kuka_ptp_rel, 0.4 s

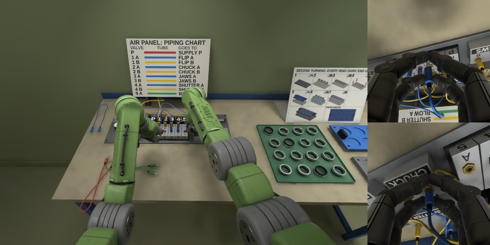R joints -15 48 26 16 18 -93 -21, 721 -66 69, 23 -11 -97, 42 91 0, 0, tips 19 -4 147, 18 6 147, -18 10 146, -18 -9 146. L joints -4 8 39 80 55 -132 -54, 610 131 147, 37 -13 -92, 34 94 0, 0, tips 18 6 146, 18 -6 146, -18 -12 146, -18 13 146. Torso joints 773. Base. Head 0 46. Camera 117 0 741, 70 0 -72, 0 -100 0

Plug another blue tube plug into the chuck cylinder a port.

R: PTP_REL {A1 -0.04, A2 0.16, A3 0.30, A4 -0.10, A5 0.16, A6 -0.43, A7 0.16}
R: GRIP(0.1)
R: SET_thumb({thumb_x 0.1, thumb_y 13.0, thumb_z -10.6})
R: SET_index({index_x 0.0, index_y -17.2, index_z -16.1})
R: SET_middle({middle_x 0.0, middle_y -17.9, middle_z -14.5})
R: SET_ring({ring_x 0.0, ring_y 17.4, ring_z -15.4})
L: PTP_REL {A1 0.01, A2 -0.17, A3 0.12, A4 0.15, A5 0.08, A6 -0.10, A7 0.07}
L: GRIP(0.5)
